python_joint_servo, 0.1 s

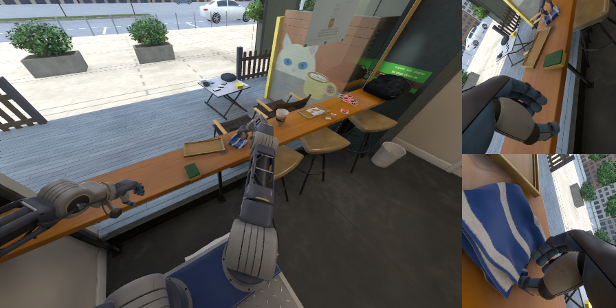R joints 43 80 14 33 29 49 -96, 835 -515 17, 16 -16 -97, 83 56 4, 28, tips 13 19 104, 18 59 105, 4 59 105, -10 54 102. L joints 89 53 101 140 116 -32 -169, 540 132 197, 0 0 -100, -75 67 0, 28, tips 12 -19 104, 18 -60 105, 3 -59 105, -10 -60 102. Torso joints 620. Head -28 46. Camera 133 -39 713, 61 -33 -72, -48 -88 0
right.servo_j([0.743, 1.395, 0.250, 0.583, 0.500, 0.854, -1.676])
right.gripper.move(0.028)
right.move_thumb(0.013, 0.019, 0.104)
right.move_index(0.018, 0.059, 0.105)
right.move_middle(0.004, 0.059, 0.105)
right.move_ring(-0.010, 0.054, 0.102)
left.servo_j([1.555, 0.924, 1.759, 2.440, 2.020, -0.557, -2.952])
left.gripper.move(0.028)
left.move_thumb(0.012, -0.019, 0.104)
left.move_index(0.018, -0.060, 0.105)
left.move_middle(0.003, -0.059, 0.105)
left.move_ring(-0.010, -0.060, 0.102)
torso.move(0.620)
head.move(-0.497, 0.797)

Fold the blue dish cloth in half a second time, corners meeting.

right.servo_j([0.741, 1.374, 0.247, 0.586, 0.496, 0.865, -1.662])
right.move_thumb(0.013, 0.018, 0.104)
right.move_index(0.017, 0.060, 0.105)
right.move_middle(0.004, 0.060, 0.105)
left.move_middle(0.003, -0.060, 0.106)
